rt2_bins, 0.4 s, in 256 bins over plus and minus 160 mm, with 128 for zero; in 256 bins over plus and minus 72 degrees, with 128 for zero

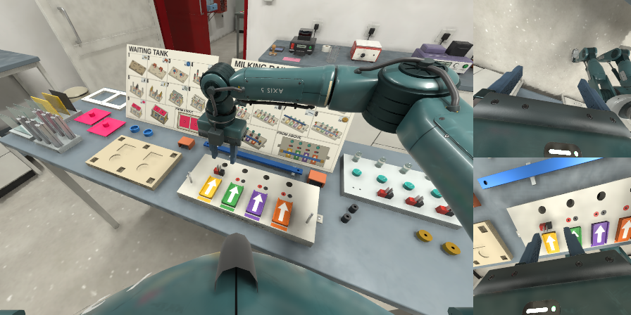R 474 35 110, 0 1 -100, -37 -93 -1, 45. L 217 472 205, 0 0 -100, -19 -98 0, 110. Base. Head 0 45. Camera 110 0 474, 70 0 -71, 0 -100 0

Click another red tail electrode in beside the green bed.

0 115 59 144 128 128 128 149 128 128 128 128 128 128 0 128 128 128 128 128
